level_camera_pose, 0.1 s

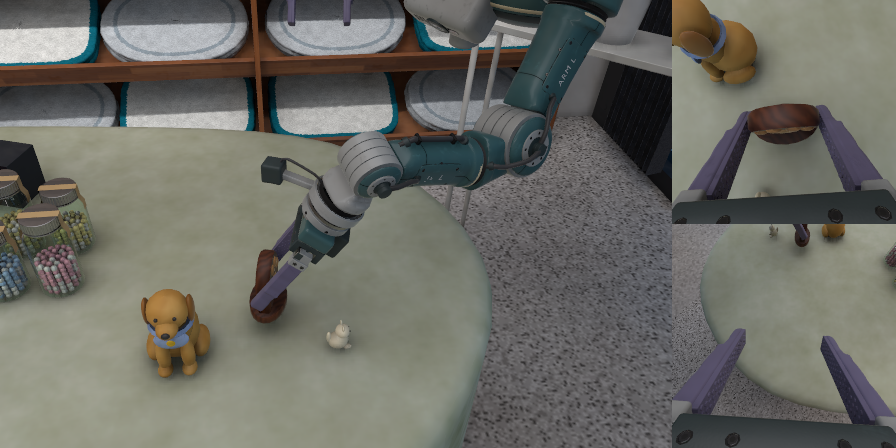R -20 363 985, -1 74 -67, -100 4 6, 80. L -78 555 563, -54 84 6, 9 -1 100, 66. Camera 1430, 1 63 77, 100 -2 0
R495591496499574433400504506080 L480639391446584506509499600066

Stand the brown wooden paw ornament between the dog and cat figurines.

L482642382446584501501500600056
